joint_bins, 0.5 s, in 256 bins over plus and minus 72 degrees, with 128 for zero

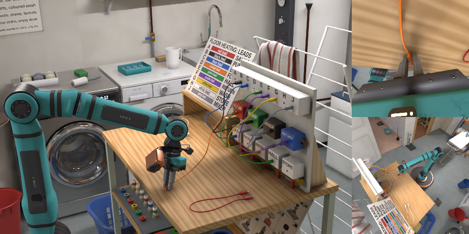R joints 27 -6 116 -10 81 138, 463 -249 14, -25 -8 -97, 30 -96 0, 13. Camera -379 -1627 932, 50 78 -37, 83 -56 -4

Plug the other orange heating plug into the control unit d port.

128 127 123 128 134 127 0
